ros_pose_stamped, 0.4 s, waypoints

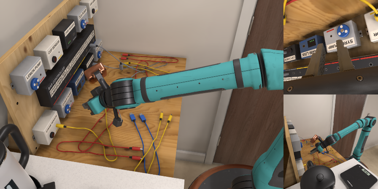R 620 -300 101, 55 -59 -60, 73 68 0, 22. Camera 555 428 738, -13 -75 -65, -98 18 -1
pose: {position: {x: 0.6197, y: -0.3004, z: 0.1008}, orientation: {x: 0.359, y: 0.819, z: -0.178, w: 0.411}}
gripper: {position: 0.0218}

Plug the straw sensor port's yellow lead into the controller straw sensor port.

pose: {position: {x: 0.5664, y: -0.3673, z: 0.0631}, orientation: {x: 0.553, y: 0.701, z: -0.277, w: 0.355}}
